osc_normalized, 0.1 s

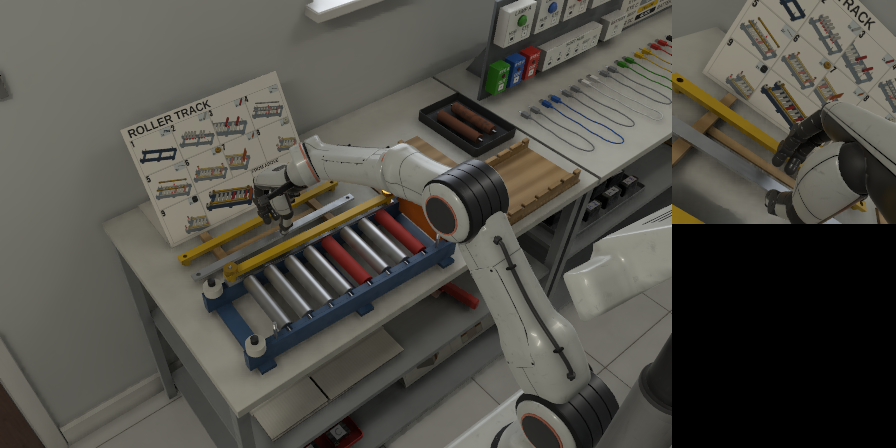R 828 43 67, -1 -1 -100, 100 1 -1, 32, tips 21 40 177, 33 93 178, 9 93 178, -14 57 94, -30 55 84. Base. Camera -122 564 1106, 58 -42 -70, -59 -81 0

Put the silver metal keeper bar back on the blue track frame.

[0.000, 0.000, 0.000, 0.000, 0.000, 0.000, 0.52, 0.000, 0.000, 0.000, 0.000, 0.000, 0.000, 0.000, 0.000, 0.000, 0.000, 0.000, 0.000, 0.000, 0.000, 0.000, 0.000, 0.000, 0.000]
